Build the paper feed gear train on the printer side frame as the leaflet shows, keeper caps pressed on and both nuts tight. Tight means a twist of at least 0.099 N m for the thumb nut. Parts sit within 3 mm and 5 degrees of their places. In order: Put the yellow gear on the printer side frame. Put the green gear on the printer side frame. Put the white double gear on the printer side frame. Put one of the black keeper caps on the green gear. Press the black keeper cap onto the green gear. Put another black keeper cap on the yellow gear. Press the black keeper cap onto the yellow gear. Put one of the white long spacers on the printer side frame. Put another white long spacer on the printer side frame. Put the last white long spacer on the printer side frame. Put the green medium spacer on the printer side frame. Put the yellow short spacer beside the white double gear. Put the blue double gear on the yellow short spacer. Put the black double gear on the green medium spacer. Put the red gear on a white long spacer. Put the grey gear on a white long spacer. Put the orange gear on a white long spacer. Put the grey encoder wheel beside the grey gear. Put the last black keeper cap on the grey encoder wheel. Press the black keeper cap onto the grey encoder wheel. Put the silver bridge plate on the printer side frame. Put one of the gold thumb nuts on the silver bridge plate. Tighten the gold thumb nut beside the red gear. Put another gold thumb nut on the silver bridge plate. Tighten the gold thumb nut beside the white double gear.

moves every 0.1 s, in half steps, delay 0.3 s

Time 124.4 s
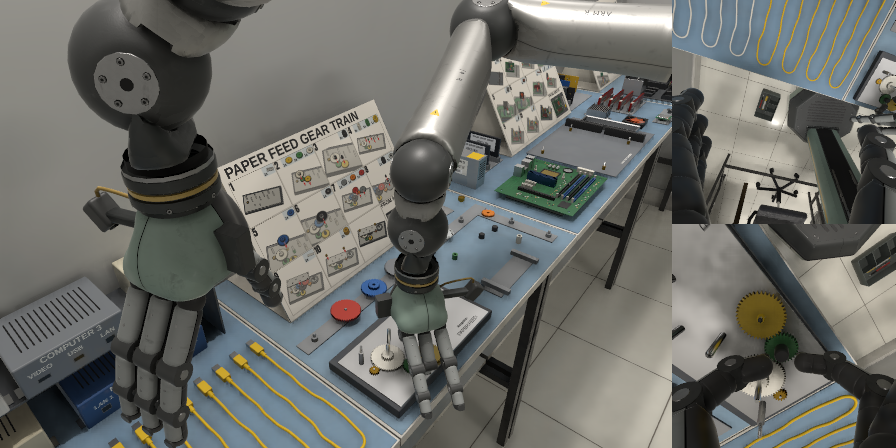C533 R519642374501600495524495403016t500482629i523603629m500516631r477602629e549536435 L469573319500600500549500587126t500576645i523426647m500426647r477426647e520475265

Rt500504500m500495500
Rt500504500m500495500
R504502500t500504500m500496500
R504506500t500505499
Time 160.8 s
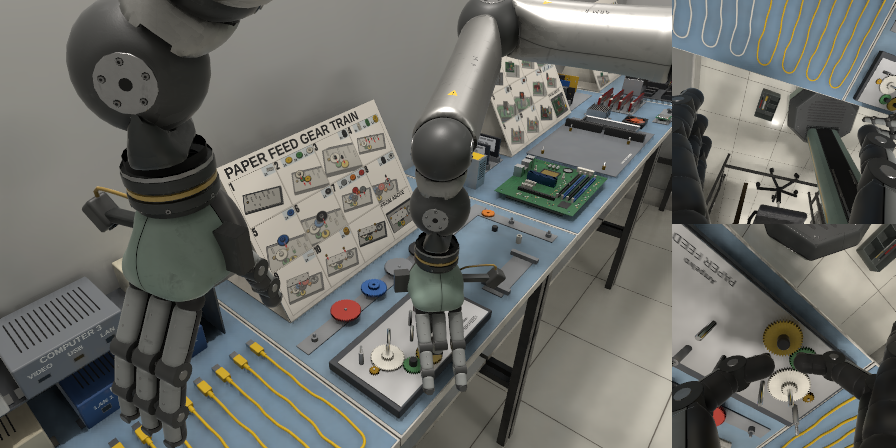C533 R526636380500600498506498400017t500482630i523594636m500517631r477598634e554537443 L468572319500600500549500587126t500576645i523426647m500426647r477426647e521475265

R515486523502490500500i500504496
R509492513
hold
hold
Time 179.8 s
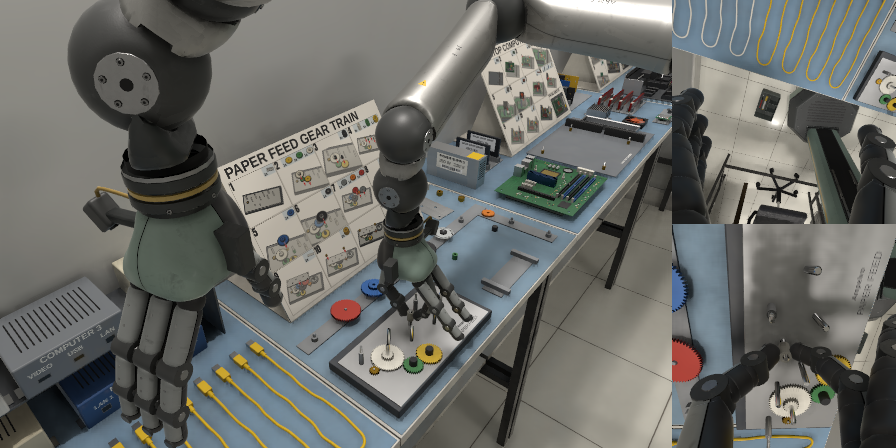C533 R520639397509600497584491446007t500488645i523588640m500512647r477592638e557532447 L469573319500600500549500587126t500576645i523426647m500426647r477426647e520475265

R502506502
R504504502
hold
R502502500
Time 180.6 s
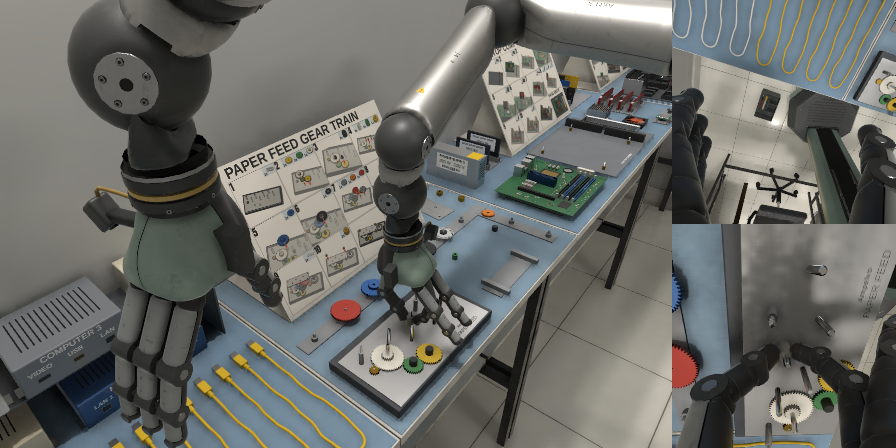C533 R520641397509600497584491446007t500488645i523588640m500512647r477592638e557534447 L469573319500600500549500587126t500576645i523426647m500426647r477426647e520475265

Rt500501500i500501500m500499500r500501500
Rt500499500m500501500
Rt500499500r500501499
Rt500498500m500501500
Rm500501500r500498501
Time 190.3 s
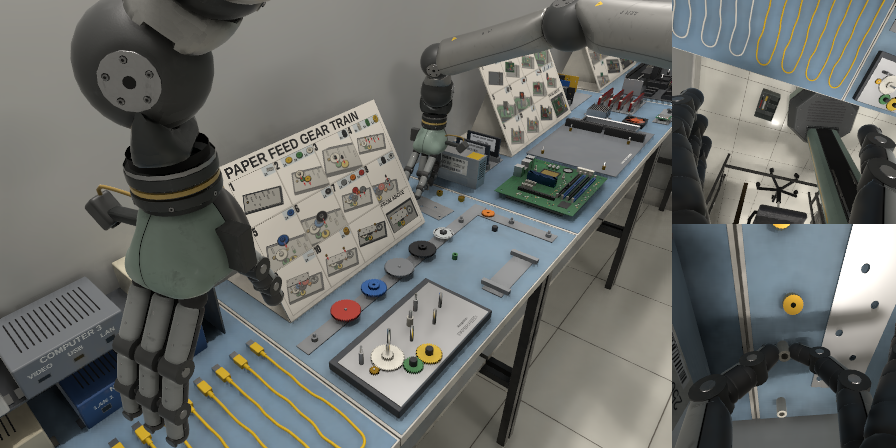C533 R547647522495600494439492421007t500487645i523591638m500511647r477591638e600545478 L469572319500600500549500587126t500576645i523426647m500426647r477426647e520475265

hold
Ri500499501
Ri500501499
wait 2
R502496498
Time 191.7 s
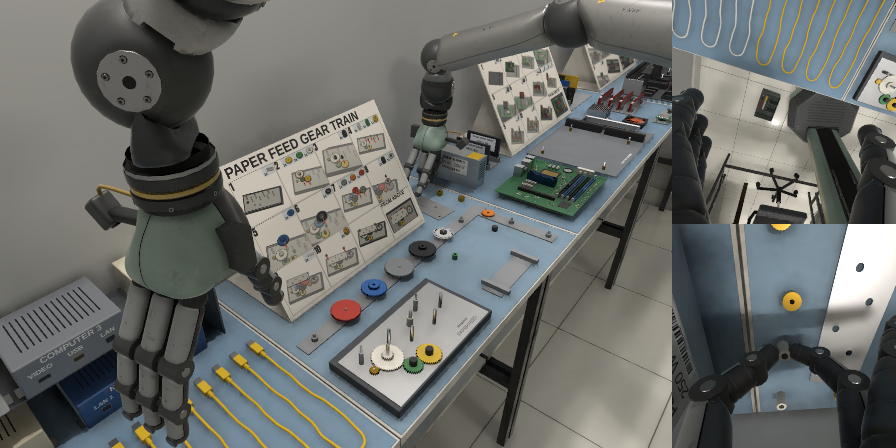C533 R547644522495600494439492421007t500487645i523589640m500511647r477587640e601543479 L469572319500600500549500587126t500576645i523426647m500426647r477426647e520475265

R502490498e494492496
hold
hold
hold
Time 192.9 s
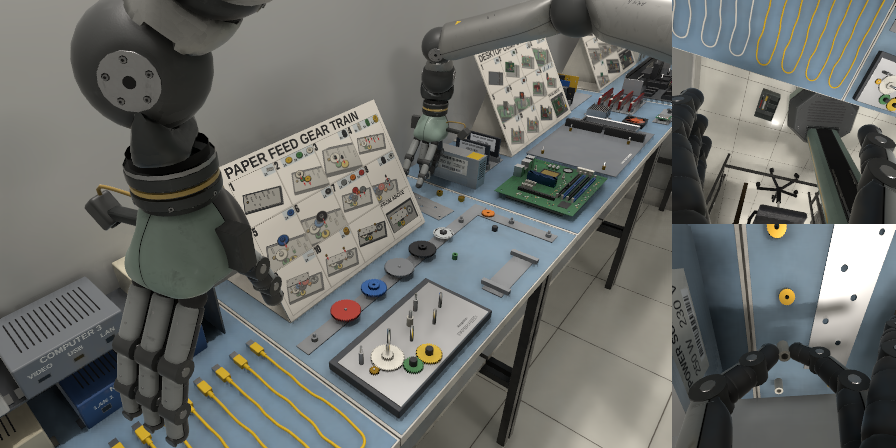C533 R546638522495600494439492421007t500487645i523589640m500511647r477587640e603539479 L469572319500600500549500587126t500576645i523426647m500426647r477426647e521475265

R546470459498496500500
R557484454498490500500
R561492446500486500500
R554498437500484500500e572496504
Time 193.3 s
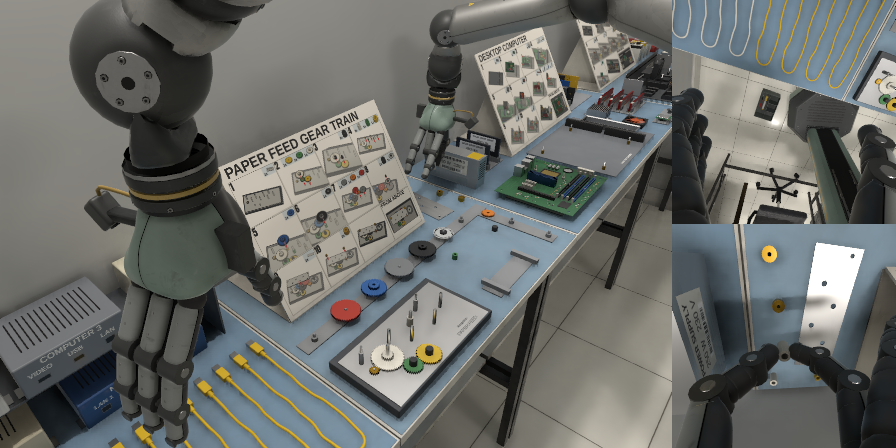C533 R550630516495600494439492421007t500487645i523589640m500511647r477587640e611534481 L469572319500600500549500587126t500576645i523426647m500426647r477426647e521475265

R542498427498482500500
R527500420498480500500
R517500415498480500500
R513496411498480500500
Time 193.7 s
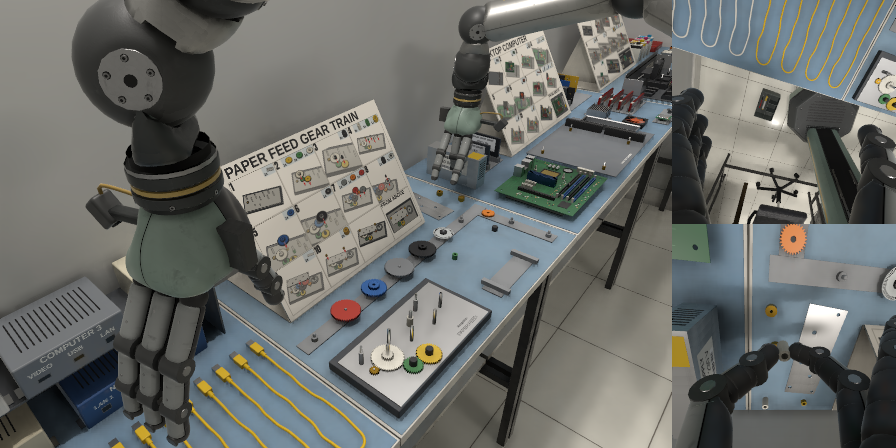C533 R562628504495600493449492415007t500487645i523589640m500511647r477587640e629533482 L469572319500600500549500587126t500576645i523426647m500426647r477426647e520475265

R512496409498480500500
R506498409498480500500
R497498412498482500500
R487500413498480500500e474490502
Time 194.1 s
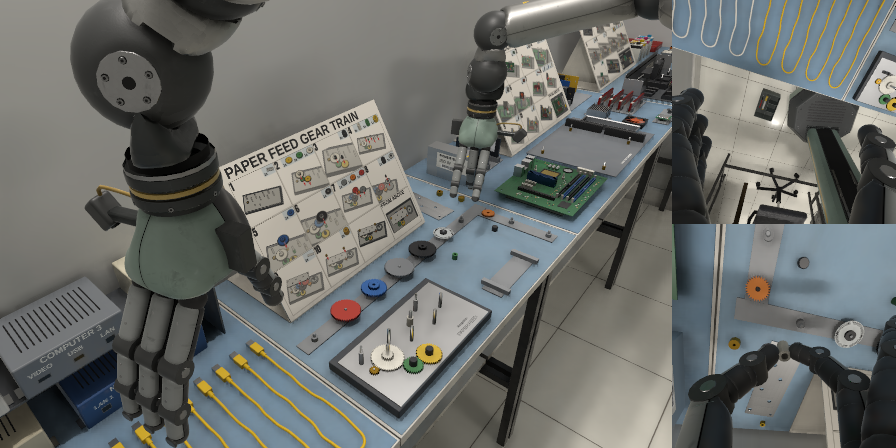C533 R565628486496600492462491408007t500487645i523589640m500511647r477587640e637534482 L469572319500600500549500587126t500576645i523426647m500426647r477426647e520474266

R479498415498480500500e460486502
R471498414498480500500e446486501
R463498416498482500500
R463498420498480500500
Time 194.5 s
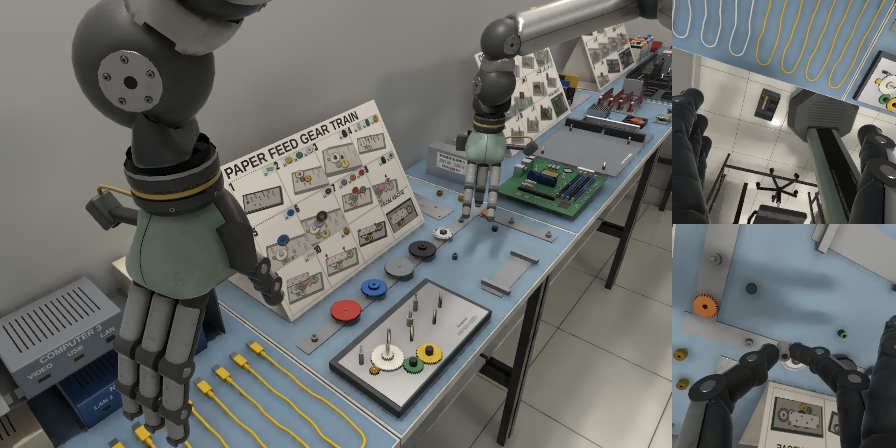C533 R563628465497600491478490403007t500487645i523589640m500511647r477587640e634533482 L469572319500600500549500587126t500576645i523426647m500426647r477426647e520475266

R463496420498480502500
R463498420498480502500
R465500420500480500500
R463500418500480500500e413488481
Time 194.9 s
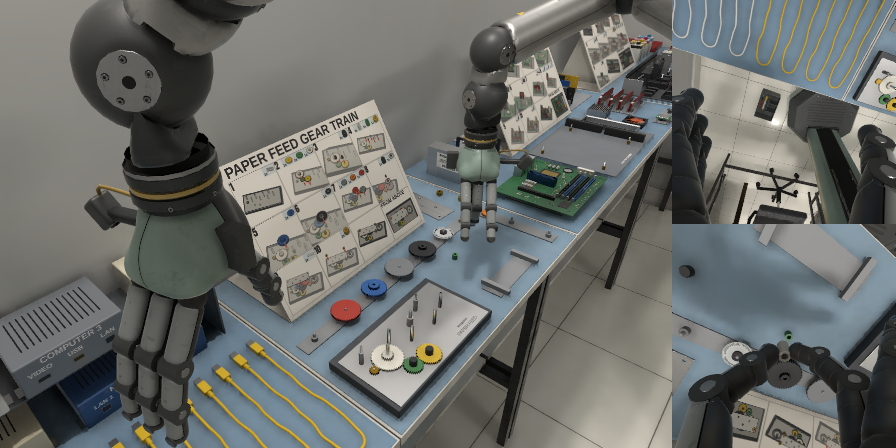C533 R556628449499599490491489401007t500487645i523589640m500511647r477587640e623531482 L469572319500600500549500587126t500576645i523426647m500426647r477426647e521475266

R463500420498482500500e416488477
R461496418498484502500
R461496420498486502500
R463496422498490500500
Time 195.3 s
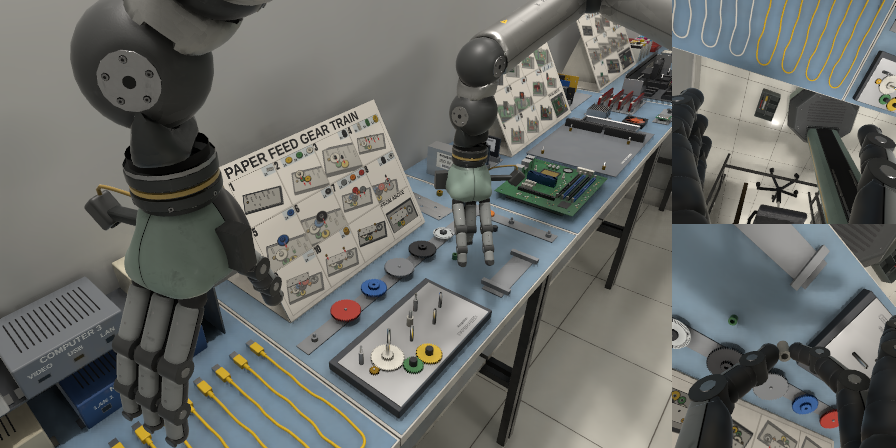C533 R546628430500599489507489401007t500487645i523589640m500511647r477587640e601528478 L469572319500600500549500587126t500576645i523426647m500426647r477426647e520475266

R465496426
R468496432e434496462
R470498438
R474502443
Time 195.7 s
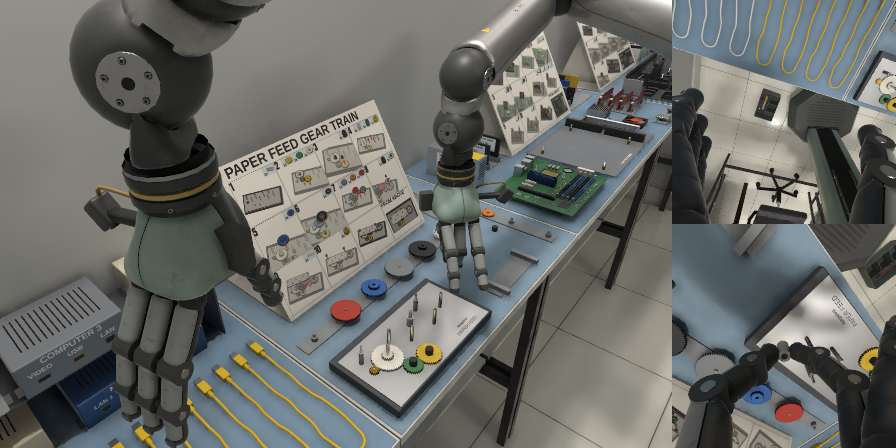C533 R539628415501599488514488402007t500487645i523589640m500511647r477587640e589528473 L469572319500600500549500587126t500576645i523426647m500426647r477426647e520475266

R481506451
R486512463
R490516475500500502500
R495516486
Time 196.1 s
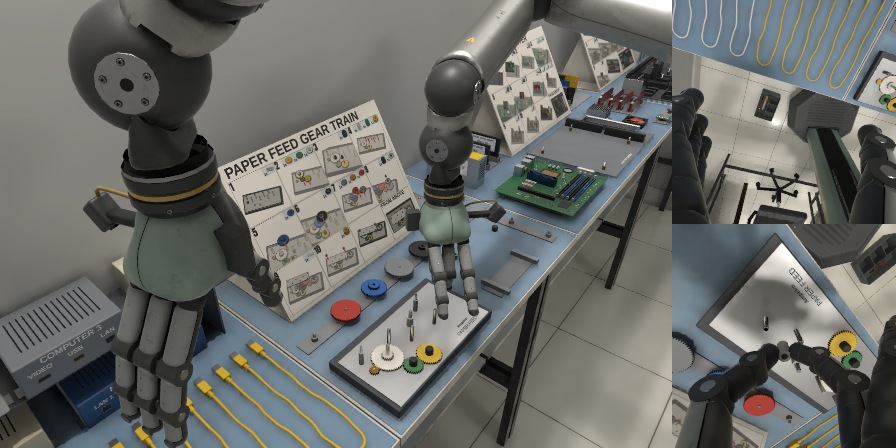C533 R532628402501599488514488402007t500487645i523589640m500511647r477587640e575528464 L469573319500600500549500587126t500576645i523426647m500426647r477426647e520474265

R500510494
R502504498
hold
hold
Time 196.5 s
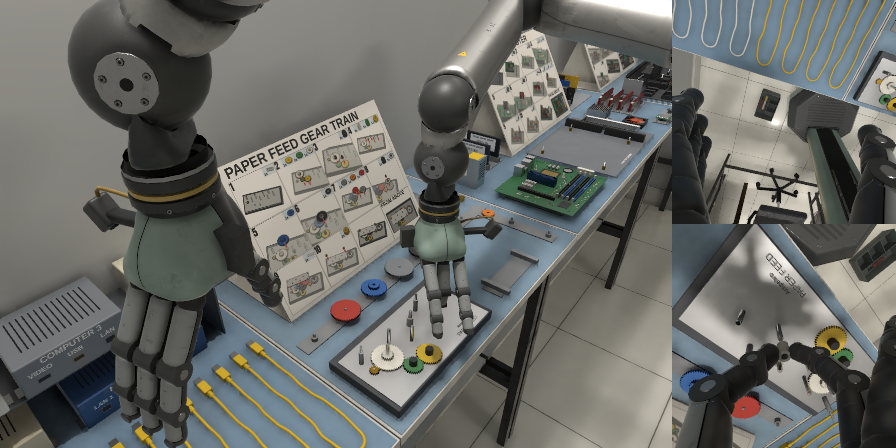C533 R530632397501599488514488402007t500487645i523589640m500511647r477587640e569531460 L469573319500600500549500587126t500576645i523426647m500426647r477426647e520474265

hold
hold
hold
R502500504
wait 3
R504500502
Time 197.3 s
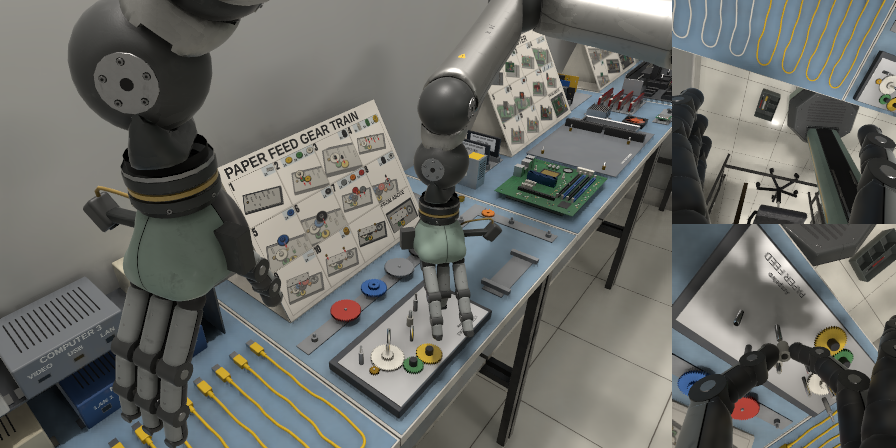C533 R530632397500599488514488402007t500487645i523589640m500511647r477587640e569531460 L469573319500600500549500587126t500576645i523426647m500426647r477426647e520474265

R506502502
R506502504
R506502504
R506502502
hold
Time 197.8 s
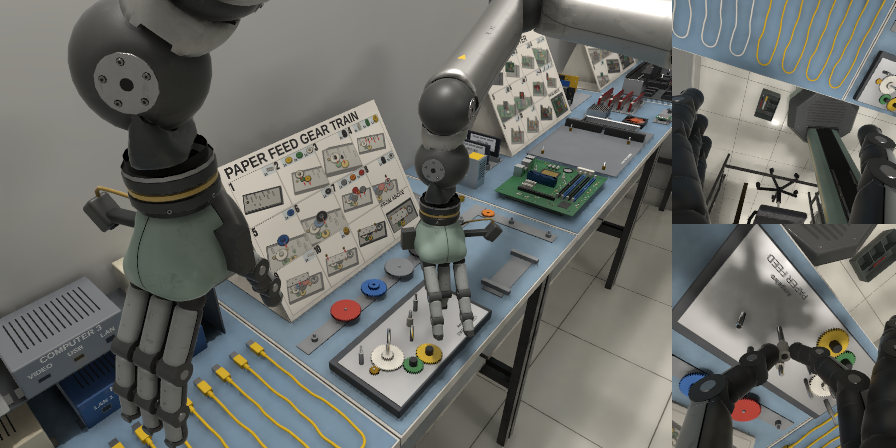C533 R530633398500599488514488402007t500487645i523589640m500511647r477587640e570532461 L469573319500600500549500587126t500576645i523426647m500426647r477426647e520474265

hold
hold
hold
R502500498
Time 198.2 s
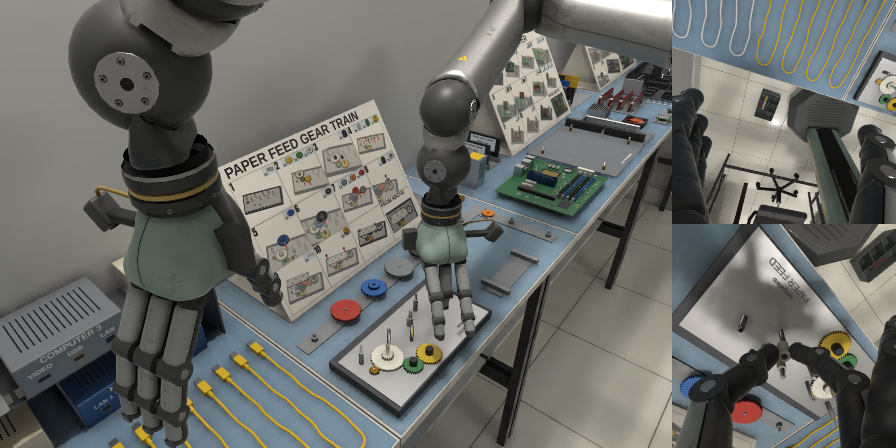C533 R531633398500599488514488402007t500487645i523589640m500511647r477587640e570532461 L469573319500600500549500587126t500576645i523426647m500426647r477426647e520474265

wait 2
R502500500
hold
R502502500
R502504500
R502504500
R504504500
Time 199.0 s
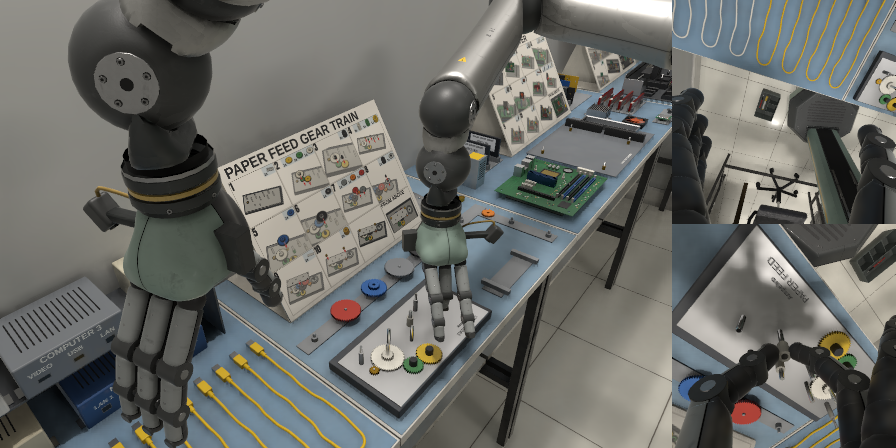C533 R531633397500599488514488402007t500487645i523589640m500511647r477587640e570532461 L469572319500600500549500587126t500576645i523426647m500426647r477426647e520474265

R504506502
R502506502
R502506502
R502506500
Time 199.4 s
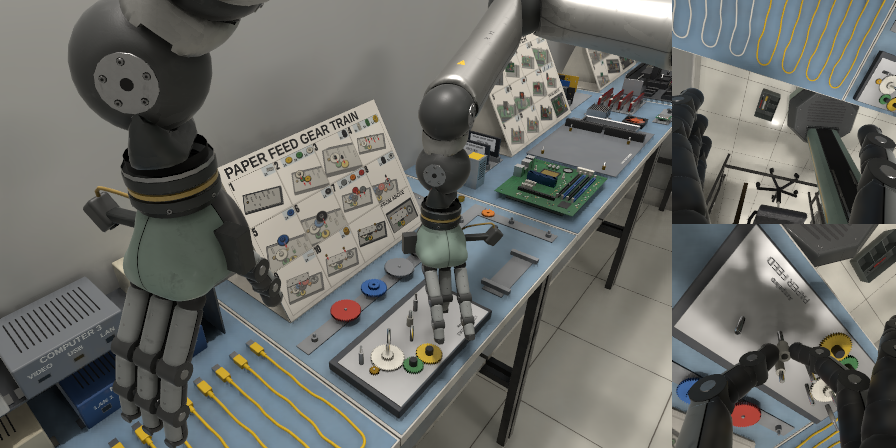C533 R531635397500599488514488402007t500487645i523589640m500511647r477587640e570533461 L469573319500600500549500587126t500576645i523426647m500426647r477426647e520474265

R502506500
R502506500
R502504500
R504504500
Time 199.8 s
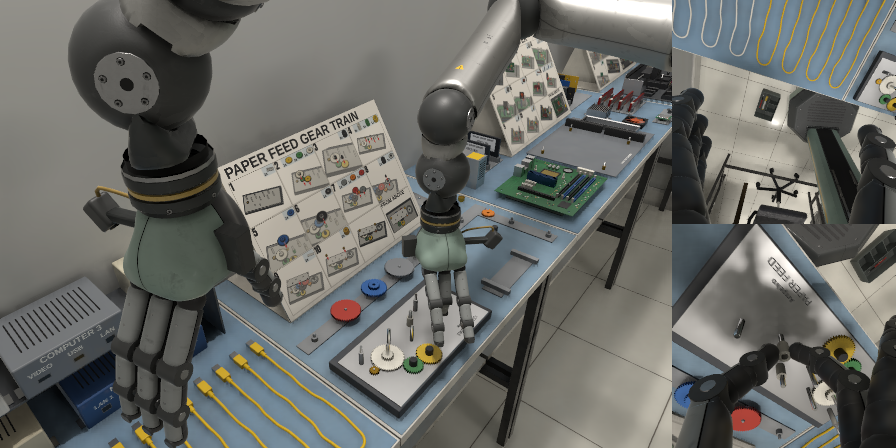C533 R531636397500599488514488402006t500487645i523589640m500511647r477587640e569534461 L469573319500600500549500587126t500576645i523426647m500426647r477426647e520474265

R504506500
R502506500
R502506500
R502506500
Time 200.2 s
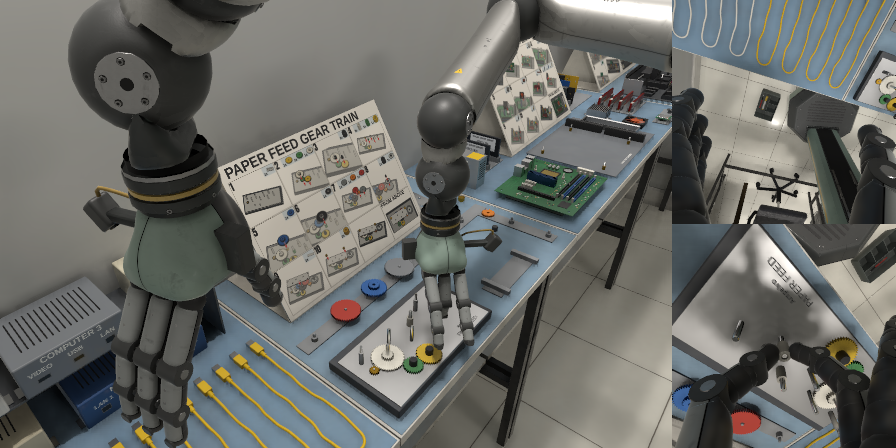C533 R531638397500599488514488402006t500487645i523589640m500511647r477587640e569535460 L469572319500600500549500587126t500576645i523426647m500426647r477426647e520474265

R502506502
R502506502
R502506500
R502504500e496498494
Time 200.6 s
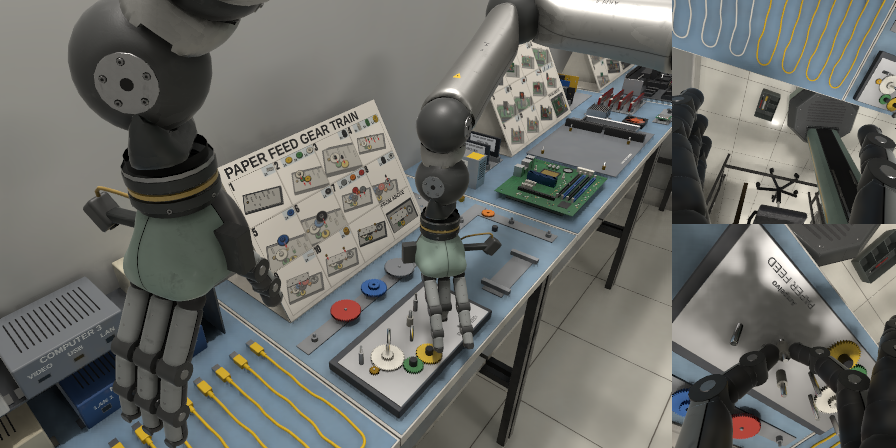C533 R531639397500599488514488402006t500487645i523589640m500511647r477587640e569536460 L469573319500600500549500587126t500576645i523426647m500426647r477426647e520474265

R502502500
R502502500
hold
R504502500
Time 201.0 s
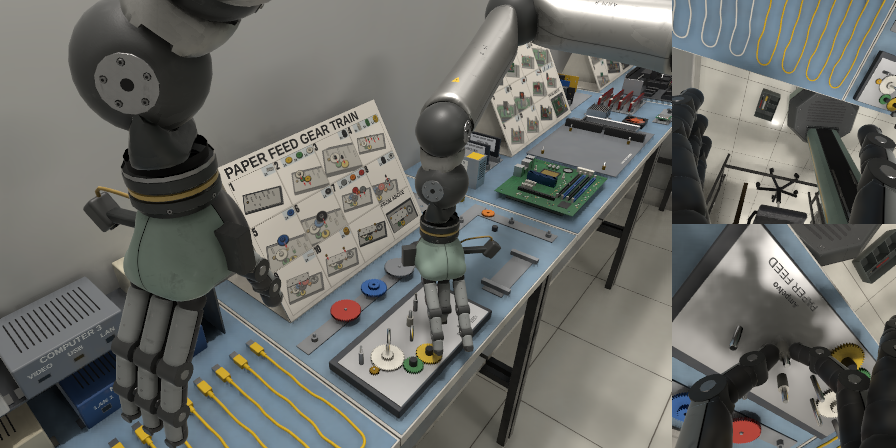C533 R531641398500599488514488402006t500487645i523589640m500512647r477587640e569537460 L469573319500600500549500587126t500576645i523426647m500426647r477426647e520475265

R502502500
hold
hold
Rt500503499i500503498m500494498
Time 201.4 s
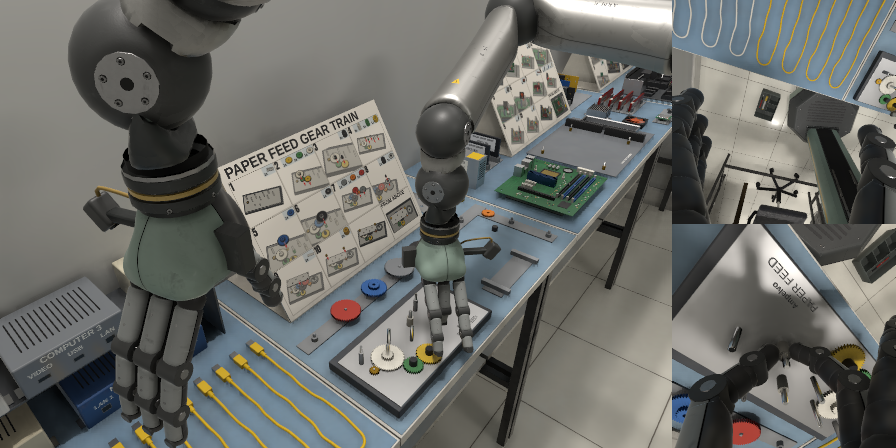C533 R531641397500599488514488402006t500487645i523589640m500511647r477587640e568537460 L469572319500600500549500587126t500576645i523426647m500426647r477426647e520475265

Rt500501499i500501499m500498499
Rt500499500i500501500m500501500
hold
Rt500499500m500501500
Rt500499500i500501500m500501500
Rt500496500i500498502m500503500
Rt500493500i500504497m500506500r500505497
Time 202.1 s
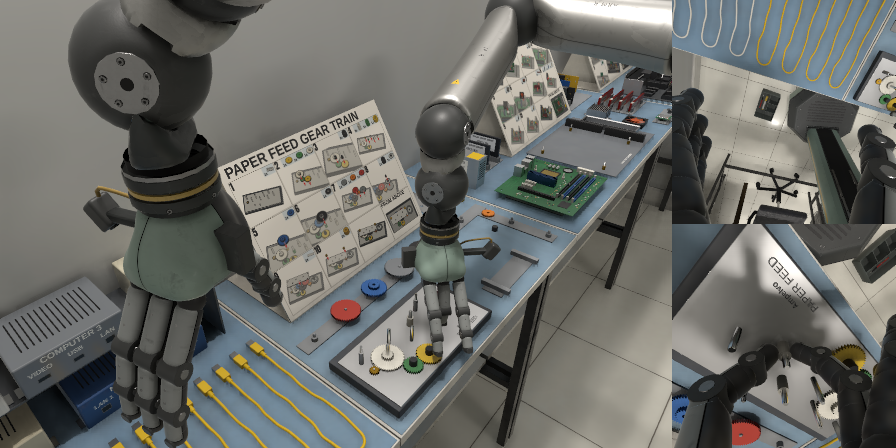C533 R531641397500599488514488402009t500486645i523589640m500513647r477587640e568537460 L469573319500600500549500587126t500576645i523426647m500426647r477426647e520475265

Ri500507494r500510494
Ri500508494r500511493
Ri500510492r500510492
Rr500506495
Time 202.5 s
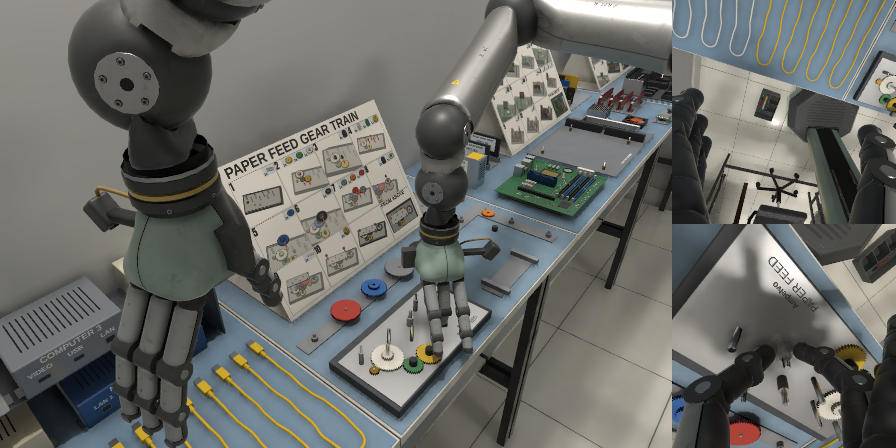C533 R531641397500599488514488402017t500482645i523590639m500517647r477589639e568537460 L469573319500600500549500587126t500576645i523426647m500426647r477426647e520475265

Ri500505495r500505496
R502492500i500503497
R502486500
R502474500
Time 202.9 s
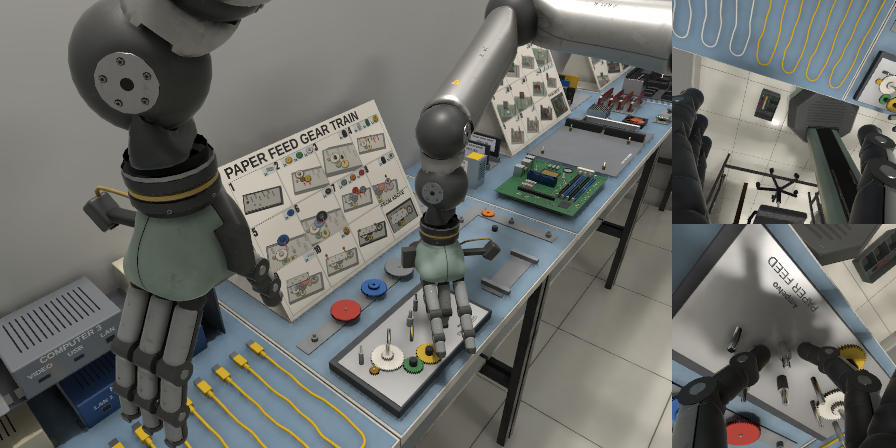C533 R531641397500599488514488402023t500479645i523601631m500519647r477601630e568537460 L469572319500600500549500587126t500576645i523426647m500426647r477426647e520475265

R504466502
R509456509
R515456523
R523466545
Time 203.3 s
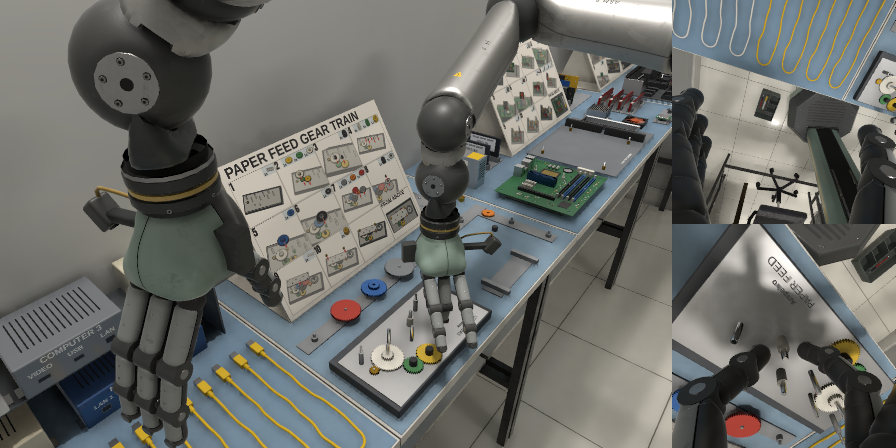C533 R531638397500599488514488402023t500479645i523602629m500519647r477602630e569535460 L469573319500600500549500587126t500576645i523426647m500426647r477426647e520475265

R530478562
R539488574500504500500e569488544
R543496578500508502500e577492545
R545498581500512504500e589500547
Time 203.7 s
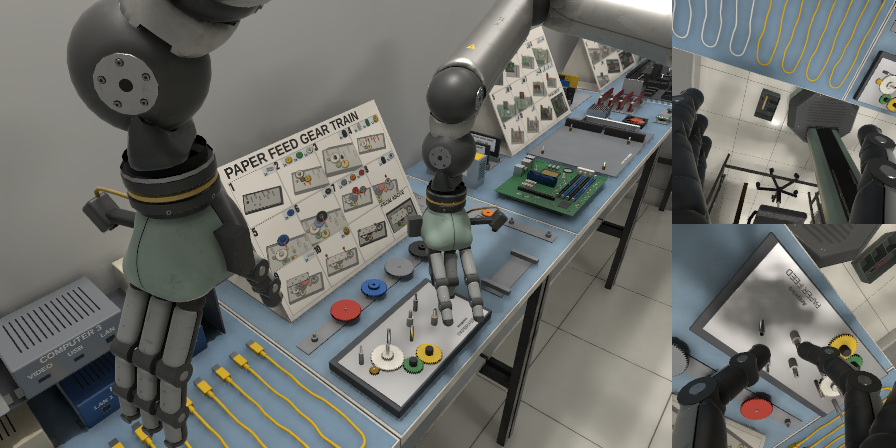C533 R534630404500599488514488402023t500479645i523602629m500519647r477602630e575530464 L469573319500600500549500587126t500576645i523426647m500426647r477426647e520475265

R545496581500516506500e597504542
R547498585500518506500e605508538
R548498589502518506500
R545502585502518506500
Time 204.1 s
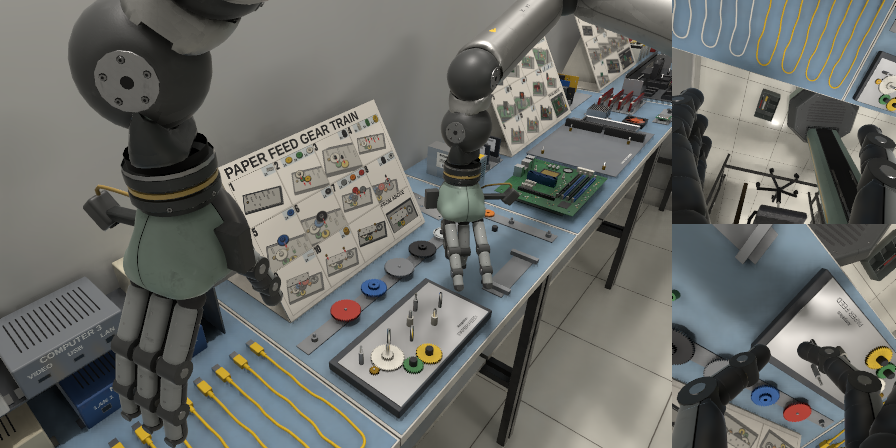C533 R543629421497599488507488401023t500479645i523602629m500519647r477602630e592529474 L469573319500600500549500587126t500576645i523426647m500426647r477426647e520475265

R543502583502518506500
R545500585502520506500
R545498583502518506500
R543498583502518506500
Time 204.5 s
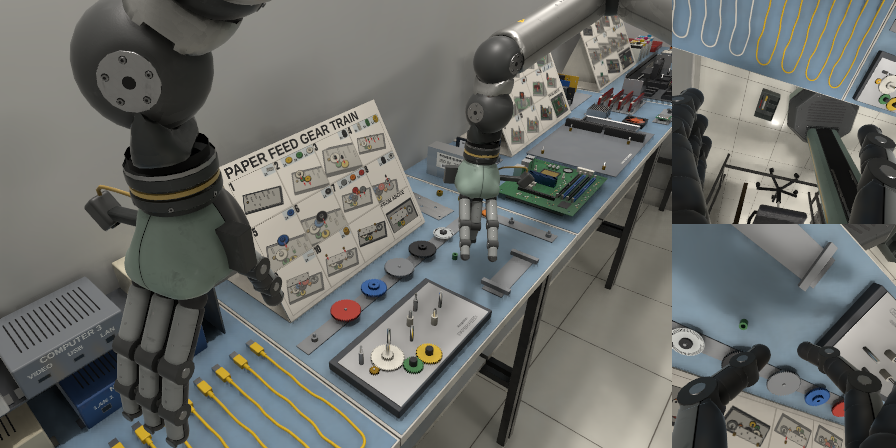C533 R553629440491599490494489401023t500479645i523602629m500519647r477602630e616531481 L469572319500600500549500587126t500576645i523426647m500426647r477426647e520475265

R541500586502518506500
R533500588502518506500
R524500589502518506500
R514500591504520506500
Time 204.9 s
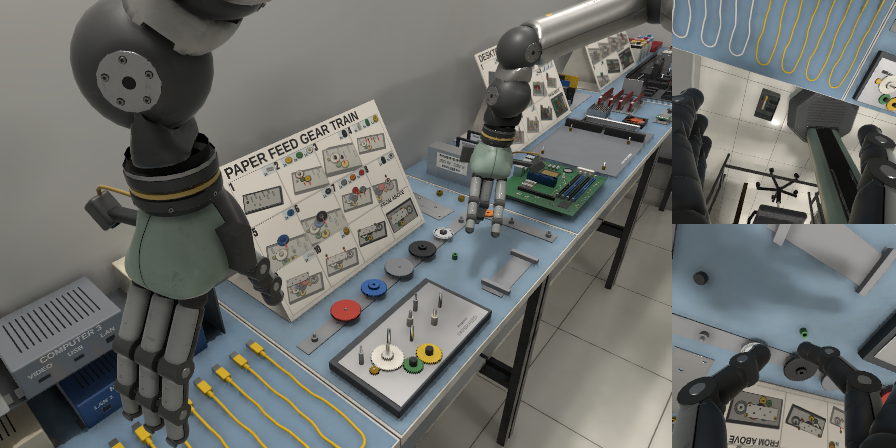C533 R562629459485599492481490402023t500479645i523602629m500519647r477602630e638536482 L469572319500600500549500587126t500576645i523426647m500426647r477426647e520475265

R504500592504518506500
R496498594504518506500
R490496593504518506500e492492500
R481496589504518506500e478488505
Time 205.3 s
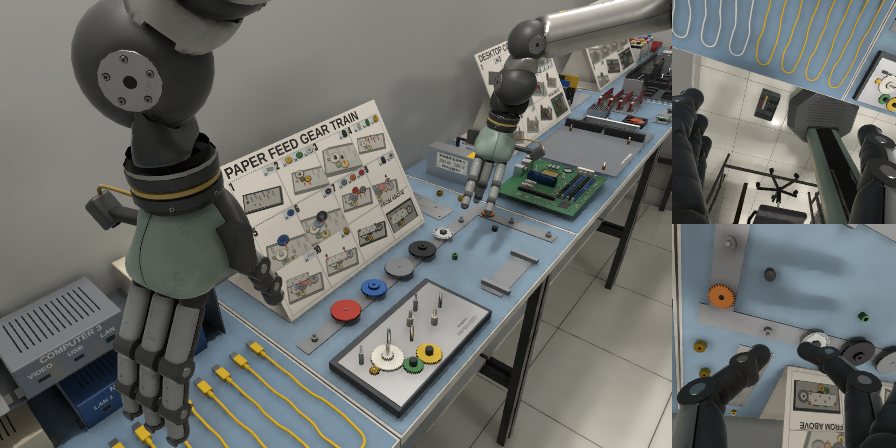C533 R566629481479598497467490406023t500479645i523602629m500519647r477602630e652540479 L469572319500600500549500587126t500576645i523426647m500426647r477426647e520475266

R473494590504518506500e466488508
R465496586504518506500
R455496583506518506500
R445496576506516504500
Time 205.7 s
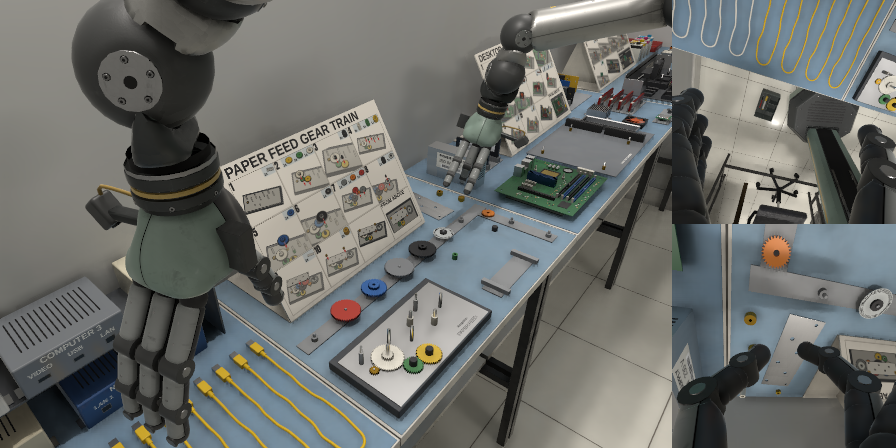C533 R562629502475597502455490411023t500479645i523602629m500519647r477602630e648538480 L469572319500600500549500587126t500576645i523426647m500426647r477426647e520475266

R436496566504512504500
R432496562
R437498558502504502500
R441506552
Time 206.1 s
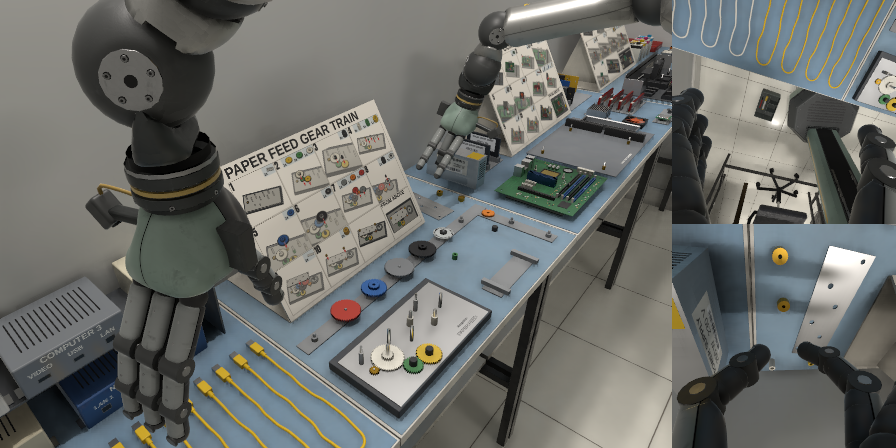C533 R552629517473596507446491416023t500479645i523602629m500519647r477602630e638536482 L469572319500600500549500587126t500576645i523426647m500426647r477426647e520475266

R449516545
R460528535
R477540521
R489542511
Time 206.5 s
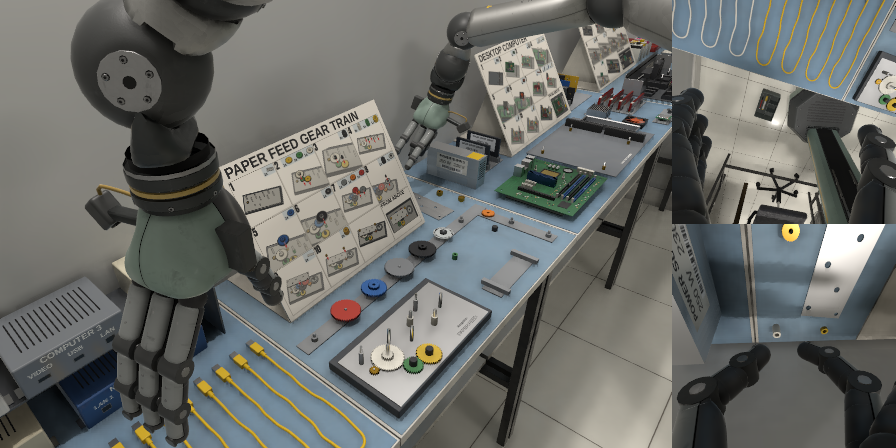C533 R537631531472596508444491418023t500479645i523602629m500519647r477602630e614537482 L469572319500600500549500587126t500576645i523426647m500426647r477426647e521475265

R496534504e474518494
R500522500
R502512498
R502506498
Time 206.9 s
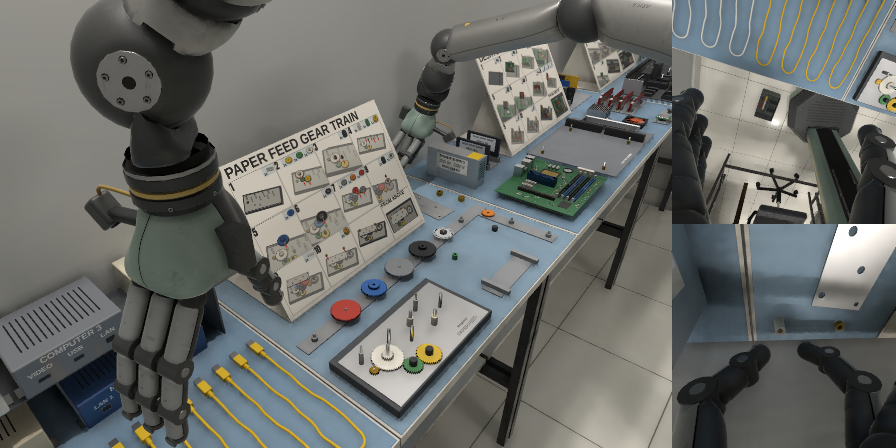C533 R534639535472596508444491418023t500479645i523602629m500519647r477602630e607542480 L469572319500600500549500587126t500576645i523426647m500426647r477426647e521475265

hold
hold
hold
hold
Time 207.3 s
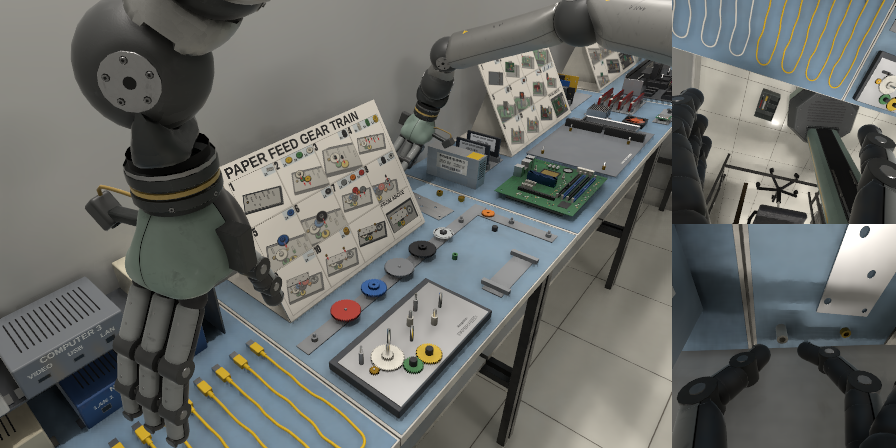C533 R534642535472596509444491418023t500479645i523602629m500519647r477602630e605543480 L469572319500600500549500587126t500576645i523426647m500426647r477426647e520475265

hold
R502496494
hold
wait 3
R502500498
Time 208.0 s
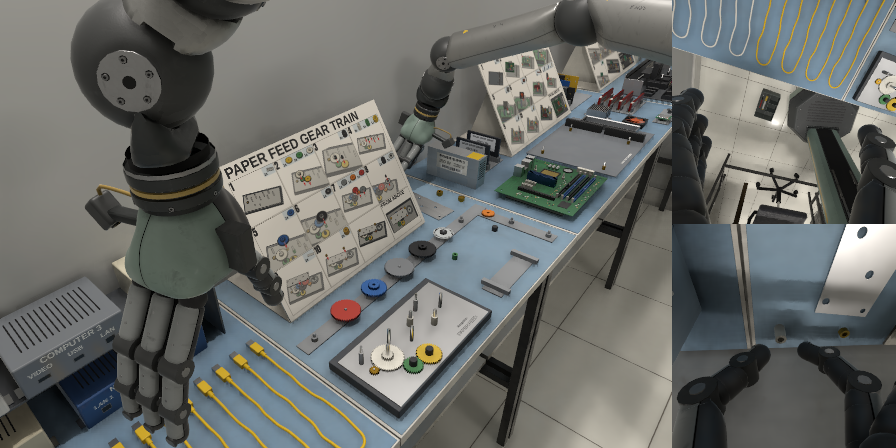C533 R534641535472596509444491418023t500479645i523602629m500519647r477602630e606543480 L469572319500600500549500587126t500576645i523426647m500426647r477426647e520475265

R502502498
R500506498
R500508500
R500508500
R500510498
R500510496
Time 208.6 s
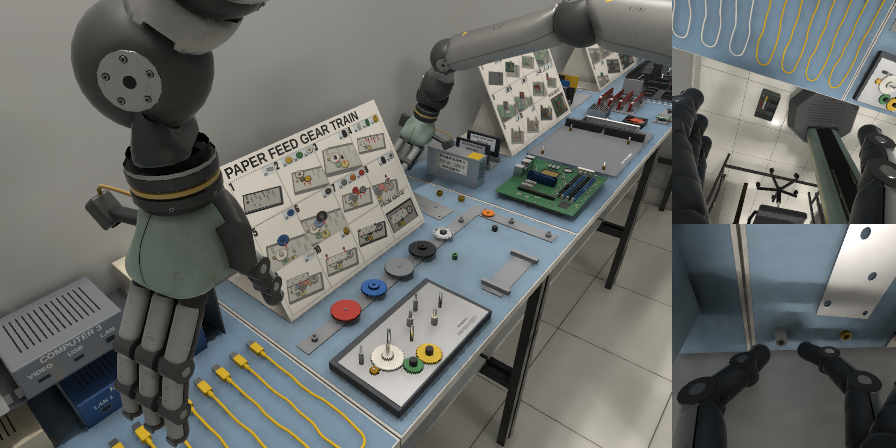C533 R534643535472596509444491418023t500479645i523602629m500519647r477602630e605544480 L469572319500600500549500587126t500576645i523426647m500426647r477426647e520475265

R500510498
R502508498
R502508498
R502506498
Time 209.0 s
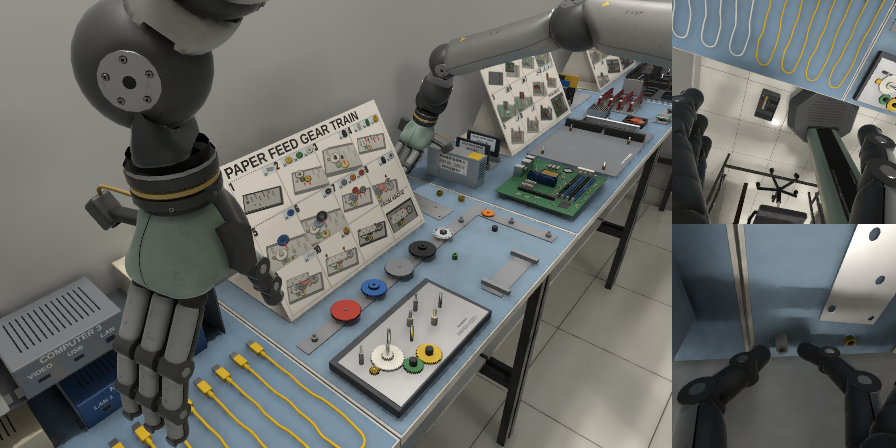C533 R533645535472596509444491418023t500479645i523602629m500519647r477602630e604546479 L469572319500600500549500587126t500576645i523426647m500426647r477426647e520475265

R502504498
R502500498
hold
hold
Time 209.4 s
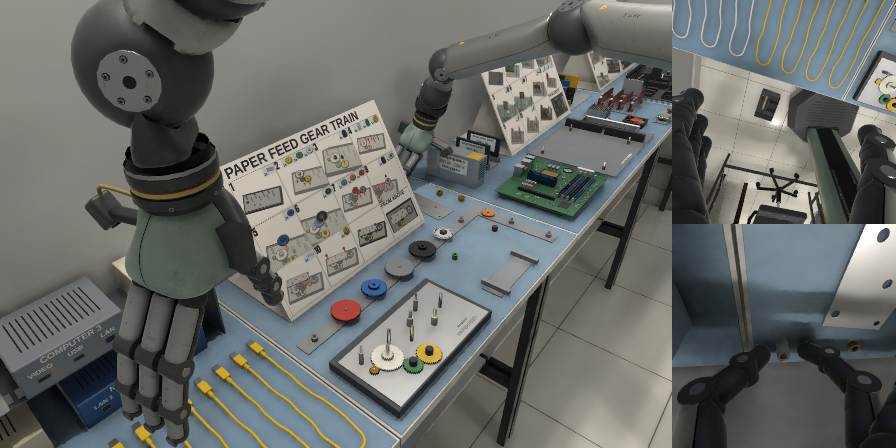C533 R533647535472596509444491418023t500479645i523602629m500519647r477602630e603547479 L469572319500600500549500587126t500576645i523426647m500426647r477426647e520475265

Rt500502500m500496499
Rt500505500m500494499
hold
Rt500505500m500495500
Rt500505500m500496500
Rt500505500m500496500
Rt500505500m500495500
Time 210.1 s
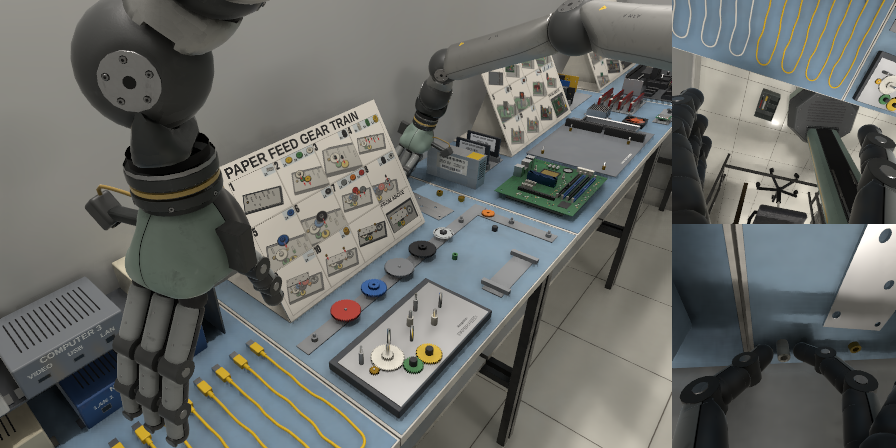C533 R533648535472596509444491418015t500482645i523602629m500515646r477602630e603547479 L469572319500600500549500587126t500576645i523426647m500426647r477426647e520475265

Rt500501499m500498499
Rt500503498i500497503m500493497r500498501
Ri500495504r500496504
Rt500505498i500494505m500493497r500495504
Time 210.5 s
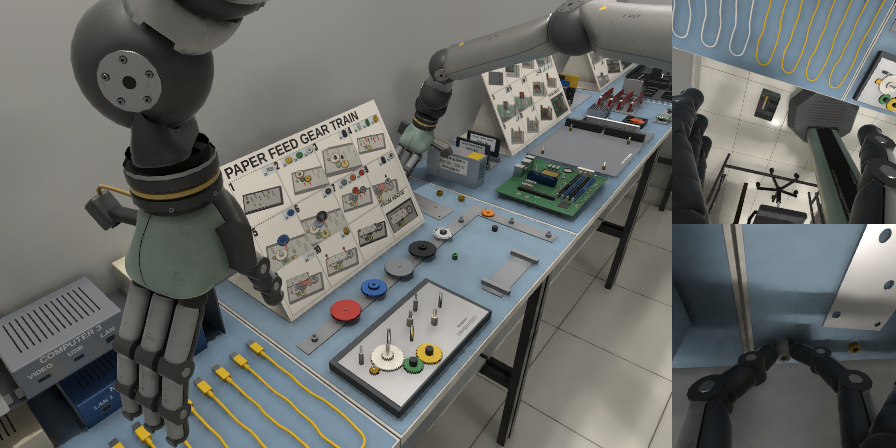C533 R533648535472596509444491418008t500486645i523602629m500512647r477602630e603547479 L469572319500600500549500587126t500576645i523426647m500426647r477426647e520475265

Ri500494505r500496503
Ri500494505
Ri500493505r500495503
Ri500494504r500495504
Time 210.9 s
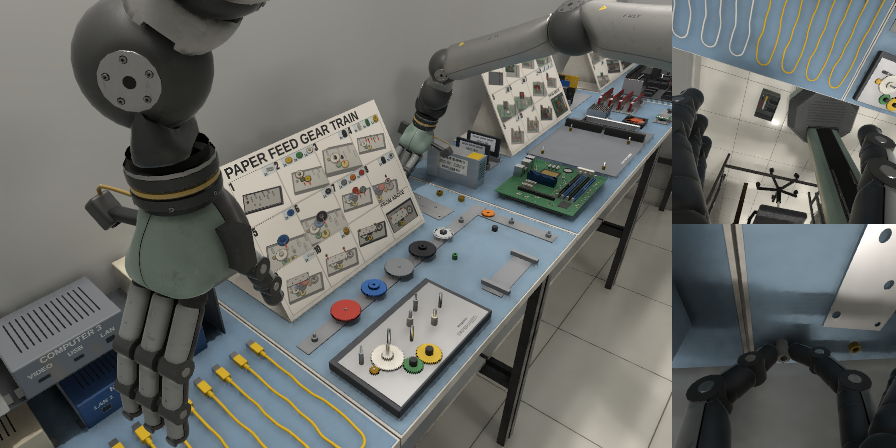C533 R533648535472596509444491418007t500486645i523598633m500511646r477598634e603547479 L469572319500600500549500587126t500576645i523426647m500426647r477426647e520475265

Rr500495504
Ri500496503r500495503
Rr500501499
hold
